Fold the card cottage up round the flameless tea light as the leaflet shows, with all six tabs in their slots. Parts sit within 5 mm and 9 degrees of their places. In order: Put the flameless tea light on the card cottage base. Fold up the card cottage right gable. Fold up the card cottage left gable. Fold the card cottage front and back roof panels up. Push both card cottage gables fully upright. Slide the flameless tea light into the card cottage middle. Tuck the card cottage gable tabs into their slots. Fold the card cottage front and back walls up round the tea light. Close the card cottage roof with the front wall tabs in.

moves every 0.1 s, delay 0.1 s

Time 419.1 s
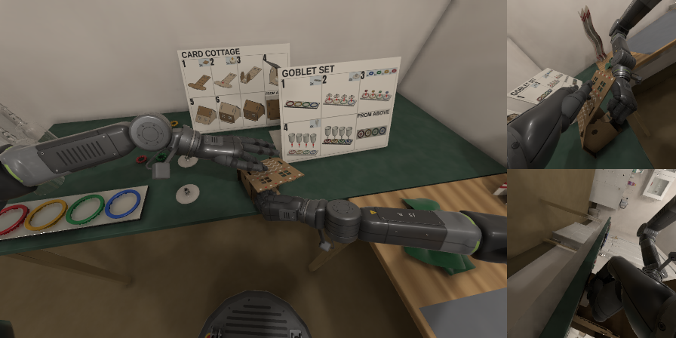C550 R505614317466540585407500463000t522544580i517548625m506543574r490540566l477539560e615573266 L489589317535594500408535480013t554399579i521393624m504349605r482356598l460378587e381554279 E503540

L501507497505498502500
L501505498
L500503498502499501500i499506502
hold
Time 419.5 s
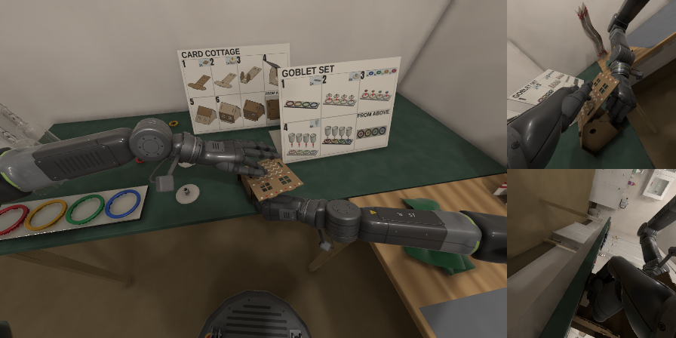C550 R505614317466540585407500463000t522544580i517548625m506543574r490540566l477539560e615573266 L490591316534594507408535481012t554399579i521394624m504349605r482356598l460378587e380554278 E503540

Li499506502
hold
Li500504501
R500502499 Li500503501
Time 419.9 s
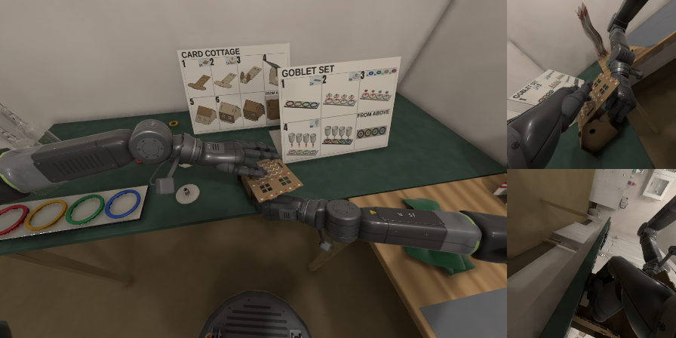C550 R505614317466540585407500463000t522544580i517548625m506543574r490540566l477539560e615573266 L490591316534594508408535481012t554399579i521395624m504349605r482356598l460378587e380553278 E503540

R499500499 L500501500i501502501
R499498499499499500500 L500500499i501500500
R499496499 Li501499500
R500494499500498500500 L500500498i501499500
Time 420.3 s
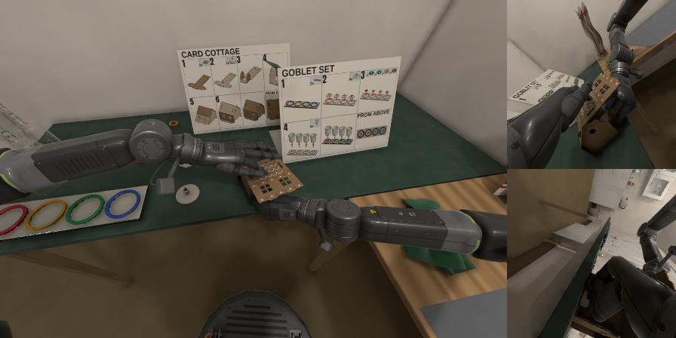C550 R504614317465541584408499462000t522544580i517549625m506543574r490540566l477539560e615572266 L490591316534594508408535481012t554399579i521394624m504349605r482356598l460378587e380553278 E503540

R501493498500498500500
R502493498500498500500i500499500 Li499501500
R505495493 Li498503501
R510496489 Li498505502
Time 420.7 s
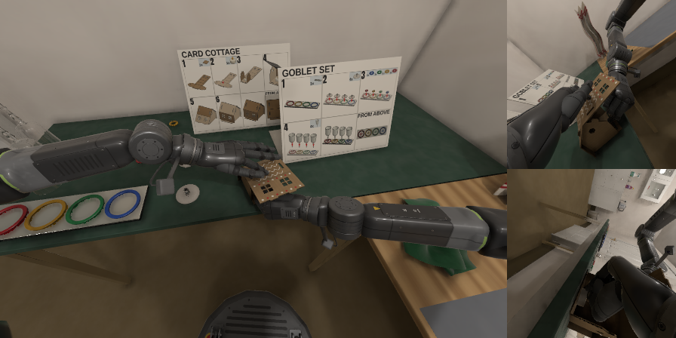C550 R505611316463541583408499460000t522544580i517549625m506543574r490540566l477539560e616569266 L490591315534594507408535480013t554399579i521393623m504349605r482356598l460378587e380553278 E503540

R517497489
R523496493 Li500506502
R529496498500500499500 Li501505502
R531495501 Li502504501
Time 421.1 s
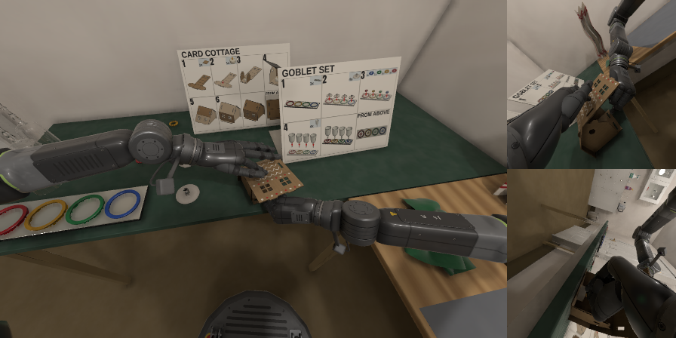C550 R513610313463541583408500460000t522544580i517548625m506543574r490540566l477539560e622565258 L490591315534594507408535481011t554399579i520396625m504349605r482356598l460378587e380553278 E503540

R531494504499501497500 Li503502501
R532493506499502496500 Li503501500
R531493508499502495500 Li502504501
R530495509499501495500 Li500503501
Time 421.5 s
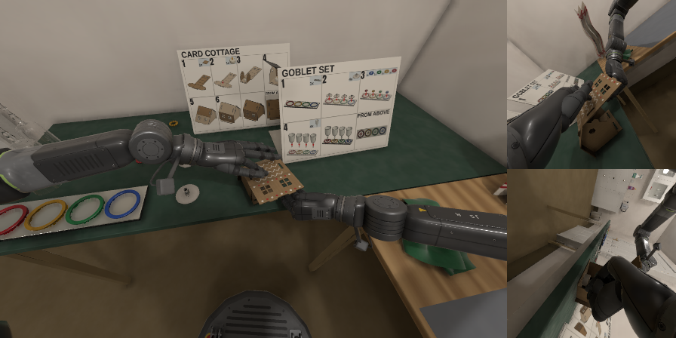C550 R524608315466543583408503461000t522544580i517548625m506543574r490540566l477539560e626558253 L490591315534594507408535480012t554399579i523395625m504349605r482356598l460378587e380553278 E503540

R526495511498501496500 Li498500500
R522496511498502496500 Li497496499
R516496509 Li496495498
R511497507500501497500 Li497495498
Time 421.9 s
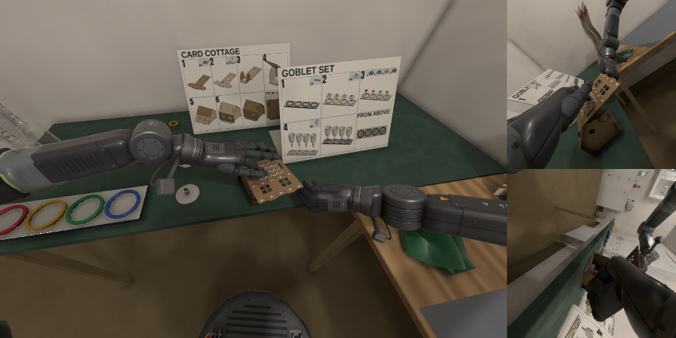C550 R534607319470547583408507463000t522544580i517548625m506543574r490540566l477539560e628547250 L490591315534594507408535480012t554399579i520394624m504349605r482356598l460378587e380553278 E503540

R506498504 Li499498499
Li502502501
Li505507503
Li507507503
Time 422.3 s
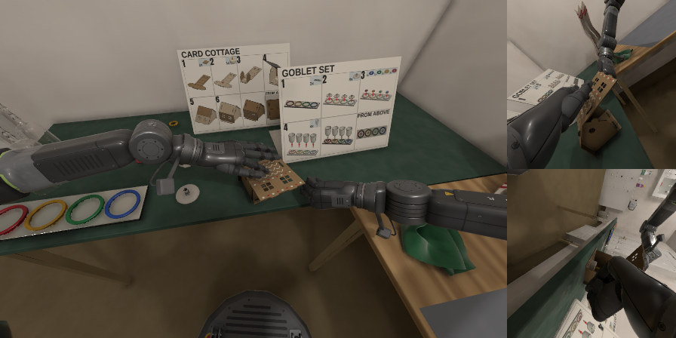C550 R537607321471547583407508463000t522544580i517548625m506543574r490540566l477539560e627544250 L490591315534594507408535480014t554399579i519390622m504349605r482356598l460378587e380553278 E503540

Li507509503
Li504509503
Li499507502
R499499499 Li493505502
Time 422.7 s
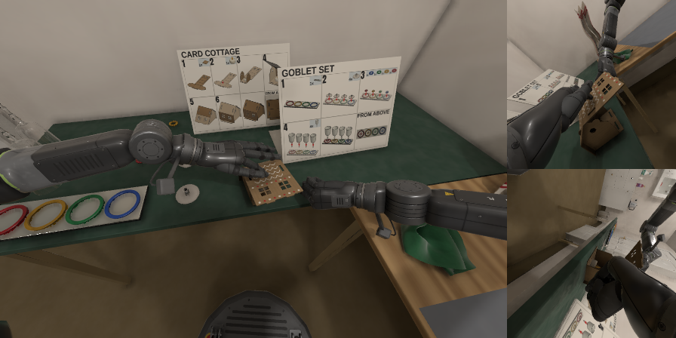C550 R536607321471547583407508463000t522544580i517548625m506543574r490540566l477539560e627544250 L490591315534594507408535480012t554399579i527395625m504349605r482356598l460378587e380553278 E503540

Li493505501
Li493505501
Li494506501
hold
